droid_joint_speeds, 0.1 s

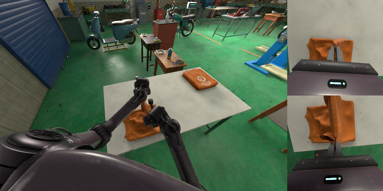R joints 5 -5 -39 108 -27 -98 29, 404 78 232, 28 15 -95, 60 -80 5, 4. L joints 21 12 -25 94 36 -99 24, 571 208 231, 27 15 -95, 60 -80 5, 6. Torso joints 893. Base. Head 20 49. Camera 128 29 802, 62 23 -75, 34 -94 0

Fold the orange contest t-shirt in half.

[0.00, -0.02, 0.06, 0.01, -0.01, -0.02, -0.06, 1.00, 0.06, -0.03, -0.05, -0.05, 0.00, -0.01, 0.04, 0.96, 0.000, -0.009, 0.016, 0.00, 0.00, 0.00]
